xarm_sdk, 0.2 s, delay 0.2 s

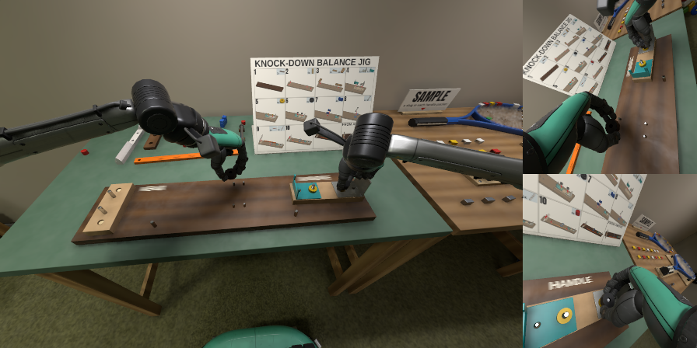R 450 -252 73, 1 0 -100, 72 -69 0, 23, tips 15 27 124, 24 64 125, 6 66 126, -10 42 59, -21 41 53. L 472 34 107, 0 1 -100, -64 77 1, 23, tips 16 -27 125, 24 -64 125, 7 -66 126, -10 -41 61, -21 -40 56. Base. Head -5 38. Camera 147 -8 432, 69 -7 -72, -9 -100 1
right.set_servo_cartesian([449.7, -252.3, 72.7, 179.8, -0.3, 46.4])
right.set_gripper_position(206)
right.move_thumb(14.6, 27.1, 124.2)
right.move_index(23.9, 64.4, 125.2)
right.move_middle(6.0, 66.4, 126.0)
right.move_ring(-10.0, 41.6, 58.7)
right.move_little(-21.2, 40.6, 53.5)
left.set_servo_cartesian([471.9, 33.5, 107.1, 179.6, 0.0, -140.0])
left.set_gripper_position(206)
left.move_thumb(15.6, -27.0, 124.5)
left.move_index(24.0, -64.2, 125.5)
left.move_middle(6.7, -66.3, 125.8)
left.move_ring(-9.9, -41.4, 61.4)
left.move_little(-21.4, -39.6, 55.7)
base.move(0.0, 0.0, 0.0)
head.move(-5.1, 37.9)

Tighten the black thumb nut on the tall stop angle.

right.set_servo_cartesian([449.0, -252.2, 72.5, 179.9, -0.2, 46.4])
right.set_gripper_position(314)
right.move_thumb(14.5, 21.3, 124.4)
right.move_index(24.0, 71.5, 125.4)
right.move_middle(6.7, 72.1, 126.2)
right.move_ring(-10.0, 42.3, 60.6)
right.move_little(-21.4, 40.0, 55.7)
left.set_servo_cartesian([471.4, 33.8, 107.4, 179.6, 0.0, -140.0])
left.set_gripper_position(71)
left.move_thumb(15.6, -31.2, 123.6)
left.move_index(23.7, -63.0, 125.2)
left.move_middle(6.6, -63.4, 124.8)
left.move_ring(-10.0, -41.5, 60.8)
left.move_little(-21.2, -39.5, 55.8)
